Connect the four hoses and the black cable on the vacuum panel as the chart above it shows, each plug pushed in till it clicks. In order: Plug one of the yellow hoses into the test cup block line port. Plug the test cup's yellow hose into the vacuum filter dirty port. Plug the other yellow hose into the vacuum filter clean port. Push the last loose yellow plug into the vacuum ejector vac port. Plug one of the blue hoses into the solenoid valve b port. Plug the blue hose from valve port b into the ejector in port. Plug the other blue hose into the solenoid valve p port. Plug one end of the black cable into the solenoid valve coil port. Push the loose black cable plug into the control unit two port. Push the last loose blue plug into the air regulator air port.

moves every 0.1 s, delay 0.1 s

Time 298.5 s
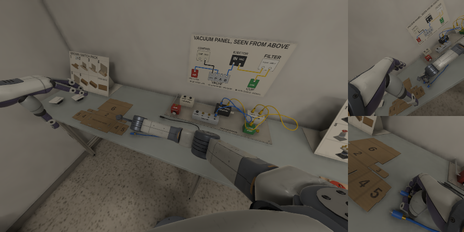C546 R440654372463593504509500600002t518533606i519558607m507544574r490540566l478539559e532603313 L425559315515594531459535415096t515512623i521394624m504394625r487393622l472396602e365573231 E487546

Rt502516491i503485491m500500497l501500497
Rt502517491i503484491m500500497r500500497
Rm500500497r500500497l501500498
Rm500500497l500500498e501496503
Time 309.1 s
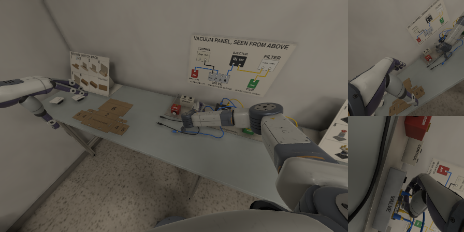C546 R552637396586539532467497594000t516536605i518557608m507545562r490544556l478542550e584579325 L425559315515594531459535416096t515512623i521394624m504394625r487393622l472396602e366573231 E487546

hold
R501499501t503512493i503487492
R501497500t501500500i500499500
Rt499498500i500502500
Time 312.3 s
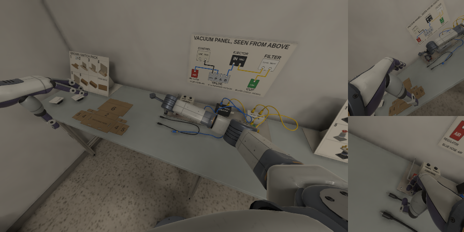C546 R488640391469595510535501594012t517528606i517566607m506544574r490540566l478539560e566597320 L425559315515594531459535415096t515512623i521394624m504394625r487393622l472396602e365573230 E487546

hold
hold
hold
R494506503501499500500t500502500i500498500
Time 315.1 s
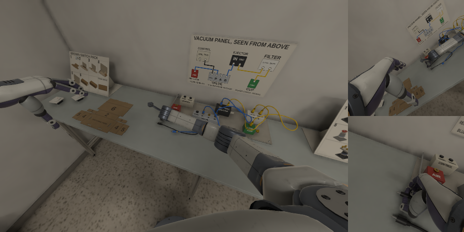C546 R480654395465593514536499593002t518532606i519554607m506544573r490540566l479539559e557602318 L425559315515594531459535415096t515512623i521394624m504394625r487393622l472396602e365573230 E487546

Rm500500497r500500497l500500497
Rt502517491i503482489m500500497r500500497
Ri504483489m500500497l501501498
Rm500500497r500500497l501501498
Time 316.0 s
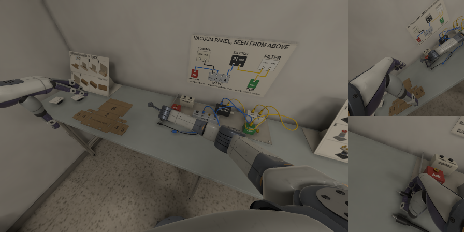C546 R480654395465593514536499593000t518534606i519555608m506544565r490541558l479540553e557602318 L425559315515594531459535415096t515512623i521394624m504394625r487393622l472396602e365573230 E487546

R500486500t501510494i503487492m500501498e503493505
R500484499t500506497i502491495m500501498
R500482500r499501499
R499485500
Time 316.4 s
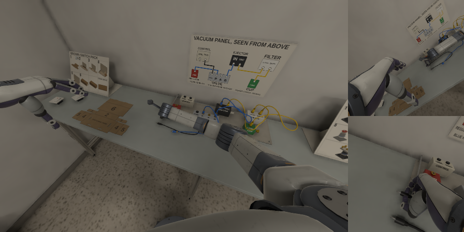C546 R481649395465593514536499593001t518534606i519555608m506545563r490542556l478541551e558600319 L425559315515594531459535415096t515512623i521394624m504394625r487393622l472396602e365573230 E487546

R499492500t500507496r499501499
hold
hold
R503491501498498494500t501509495i501488493m500500501r500501500
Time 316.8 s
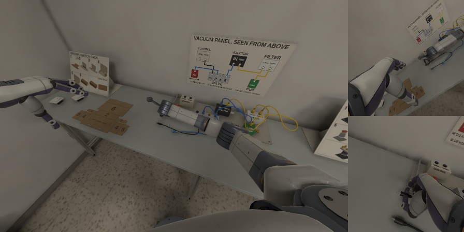C546 R480645395465593514536500593001t517534607i520555608m506545562r490543556l478542551e559599319 L425559315515594531459534415096t515512623i521394624m504394625r487393622l472396602e365573230 E487546

R507481501496496487500t501510494i501488492
R512473502494494481500t502511493i502486491
R518472502493493477500t501510494i501488492
R523472503493493475500t501512493i502485490
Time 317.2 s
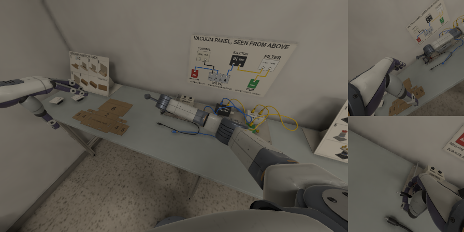C546 R484639395480598508531499595001t517534607i520555608m506545563r490543556l478542551e557593323 L425559315515594531459534415096t515512623i521394624m504394625r487393622l472396602e365573230 E487546

R527475502494493475500i503486491e495473513
R529480502494493474500e498474510
R532483502495493474500t502515491i504483488
R532486502496493474500t502517490i504481487
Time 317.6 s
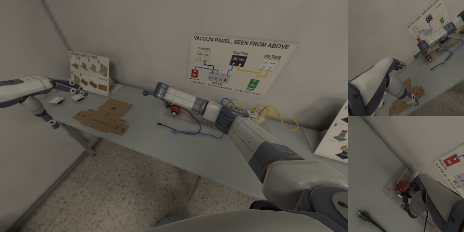C546 R496629396516599500520497598001t517534606i519555608m506545563r490543556l478542551e555582328 L425559315515594531459535415096t515512623i521394624m504394625r487393622l472396602e365573230 E487546

R533489501497492474500i504482487
R534492501498492474500t501512493i503486490m500501499r500501499l500501499
R535495501499492474500t501510495i503488492m500500499
R535498501500493474500
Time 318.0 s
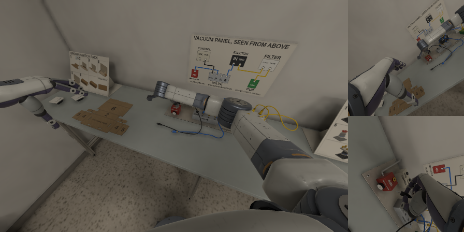C546 R513623397554584500506495600001t518534606i519555608m506546562r490544555l478542550e558576330 L425559315515594531459535415096t515512623i521394624m504394625r487393622l472396602e365573230 E487546

R536501501501493474500l500500501
R536505501501493474500e512497500
R536509501502493474500
R535514501503493474500
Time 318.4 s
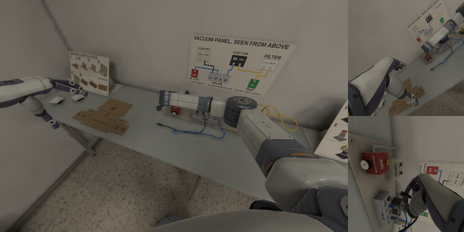C546 R529623398581558509494493600001t518534607i519555608m506545562r490544555l478542551e563575330 L425559315515594531459535415096t515512623i521394624m504394625r487393622l472396602e365573230 E487546

R532519501503493476500
R524519501502495484500
R516516501501498493500
R508510501
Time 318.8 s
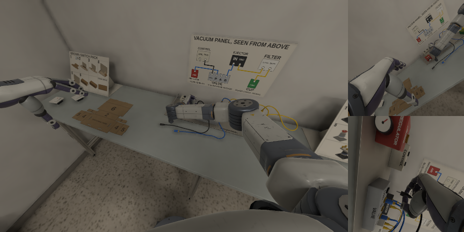C546 R541629398593533518484493598001t518534607i519555608m506545562r490544555l478542551e566579328 L425559315515594531459534415096t515512623i521394624m504394625r487393622l472396602e365573230 E487546

hold
hold
hold
hold
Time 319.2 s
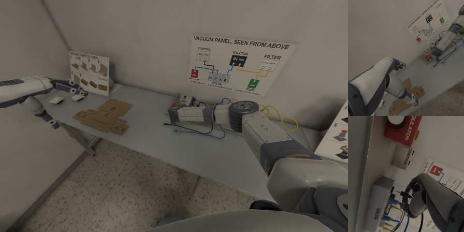C546 R543631399593532518484492598001t518534607i519555608m506545562r490544555l478542551e566580328 L425559315515594531459535415096t515512623i521394624m504394625r487393622l472396602e365573230 E487546

R500502500
R499504500501499500500
R499506499
R500507499
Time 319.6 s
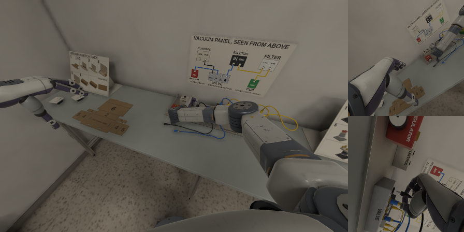C546 R542632399593532519483492598001t518534607i519555608m506545562r490544555l478542551e566581328 L425559315515594531459534415096t515512623i521394624m504394625r487393622l472396602e365573230 E487546

R500507500
R500506501
R500505500
R500506500t500511494i503486491m500500501r500499501
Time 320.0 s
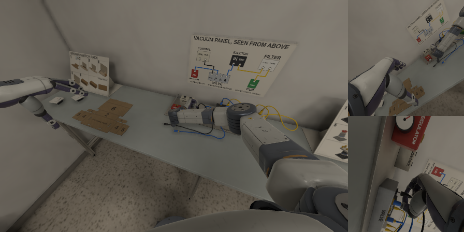C546 R542634399593532519483491598001t517534607i519555608m506545562r490544555l478542551e565582328 L425559315515594531459535415096t515512623i521394624m504394625r487393622l472396602e365573230 E487546

Rt501513493i504484489
Rt502516491i504482487
R501503500t503518489i505480484
Rt503520487i505478482
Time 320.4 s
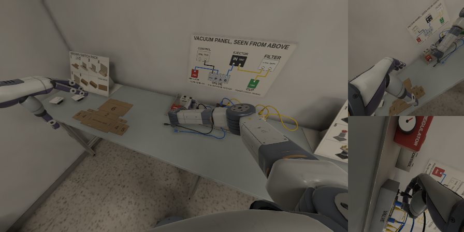C546 R542635399593532519483491598001t517534606i519555608m506545563r490543556l478542551e564582327 L425559315515594531459535415096t515512623i521394624m504394625r487393622l472396602e365573230 E487546

Rt504522485i506477480
hold
R501504500499500501500t503522486
R501507501498500502500
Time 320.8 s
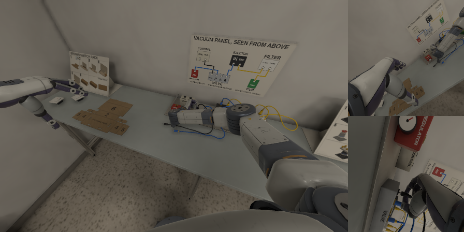C546 R542635399593532519483491598001t517534606i519555608m506545563r490543556l478542551e564582328 L425559315515594531459535415096t515512623i521394624m504394625r487393622l472396602e365573230 E487546

R501510501498500503500
R501511500
R501511500
R501511500
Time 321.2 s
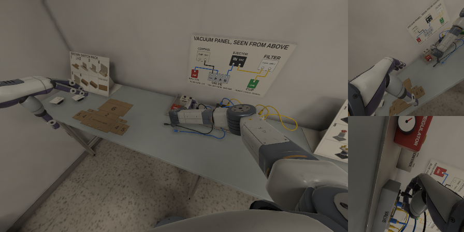C546 R542636400592535519483492598000t515535606i519555608m506545563r490543556l478542551e565583328 L425559315515594531459535416096t515512623i521394624m504394625r487393622l472396602e365573231 E487546

R501510500
hold
R501509500
R501510500
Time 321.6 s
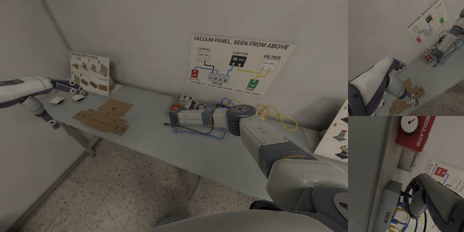C546 R542637400592535519483492598000t515535606i519555608m506545563r490543556l478542551e565583328 L425559315515594531459535416096t515512623i521394624m504394625r487393622l472396602e366573231 E487546

hold
R501511500
Rt505522485i505477482
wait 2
R500500501t503512493i503487492
R501497500t500499500i500499500
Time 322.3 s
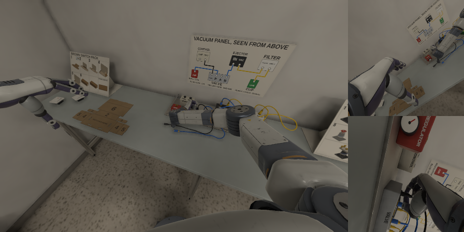C546 R542637400592535519483491598000t515535606i519555608m506545563r490543556l478542551e565583328 L425559315515594531459535416096t515512623i521394624m504394625r487393622l472396602e366573231 E487546

Rt500498500i500502500
Rt499496500i500504500
R500499499t499491499i499511499m500499503r500499502l500499501
R498499499t500491500i499511499m500499507r500500504l501498504
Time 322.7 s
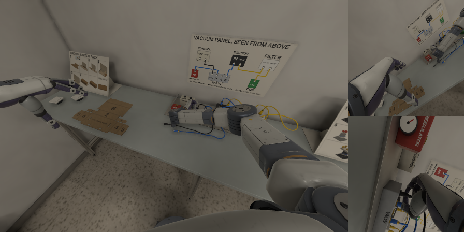C546 R542637399592535519483493598004t516532607i518558609m506545563r490543556l478542551e566583327 L425559315515594531459534415096t515512623i521394624m504394625r487393622l472396602e366573230 E487546

R492499499t501498500i499506499m500498507r500499504l501499503
R485498498t502502500m500500506r500497504l501498505
R473493495i500499500m500500505r500498504l500500503
R465488493500501501500r500499505l500500502
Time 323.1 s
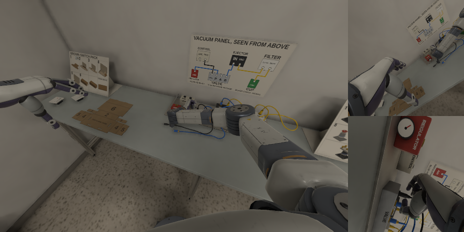C546 R539636398592535518483493598014t516526606i517567608m506543570r490541561l478540555e563583327 L425559315515594531459534415096t515512623i521394624m504394625r487393622l472396602e365573230 E487546

R466482493498502509500l500500502
R472481494497503518500m500500501
R477482493496505524500r500500501e506488504
R479485492496505526500l501500501e508491503
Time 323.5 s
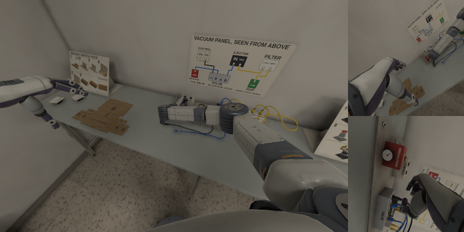C546 R526630395587546515486493599012t517527606i517567608m506543574r490540565l478540558e558581328 L425559315515594531459535415096t515512623i521394624m504394625r487393622l472396602e366573230 E487546

R479488490497505527500e510496501
R478491489497505527500l501499501e511501499
R479495488498505526500e512504498
R480498487498505526500
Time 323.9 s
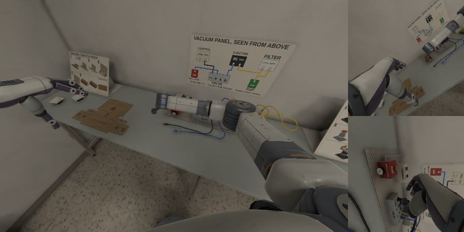C546 R515626390561579506497496600012t517527606i517567608m506543574r490540566l479539559e563580329 L425559315515594531459535415096t515512623i521394624m504394625r487393622l472396602e365573230 E487546

R481501487499505527500
R481504487499505527500
R483508486500505526500
R483511486500504527500
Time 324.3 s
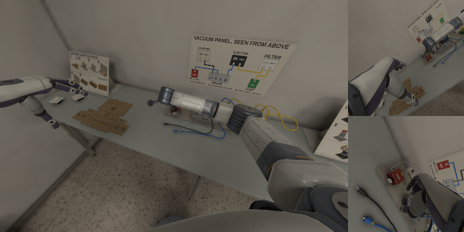C546 R506627385531595501504497600012t517527606i517567608m506543574r490540566l479539560e567584327 L425559315515594531459535415096t515512623i521394624m504394625r487393622l472396602e365573230 E487546

R486515487501504527500
R488518489502505527500e522522482
R490522490502505527500e523522480
R492524492502505525500
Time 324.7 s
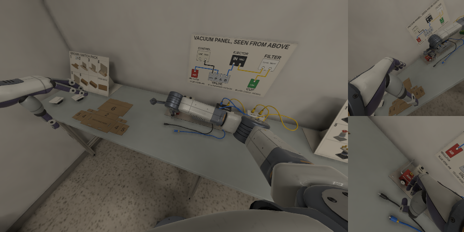C546 R499633379493600501511500599012t517527606i517567608m506543574r490540566l479539560e576593320 L425559315515594531459535415096t515512623i521394624m504394625r487393622l472396602e365573230 E487546

R496523495502503520500
R498518497502502513500
R499510499501501506500
hold
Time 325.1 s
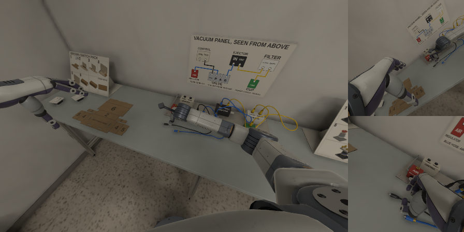C546 R495641377465594504516501599012t517527606i517567608m506543574r490540566l479539560e583601313 L425559315515594531459535415096t515512623i521394624m504394625r487393622l472396602e365573230 E487546

hold
hold
hold
R495508502501499501500t500502500i500498500
R489516504501498501500t500504499i500496499m500500498r500500498l500501498
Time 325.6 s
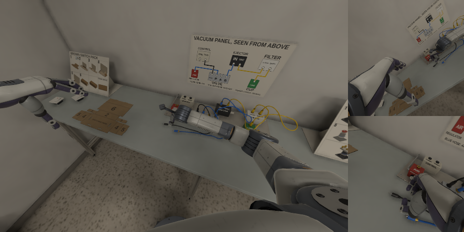C546 R495642377464593505516501599012t517527606i517567608m506543574r490540566l479539560e583602312 L425559315515594531459534415096t515512623i521394624m504394625r487393622l472396602e365573230 E487546

R487521504501497500500t500502500i500498500m499500500r500500499l500501500
R488521504501497500500t500499500i500501500m500500501r500500501l500500501
R491519502t500498501r500500501
R494516501
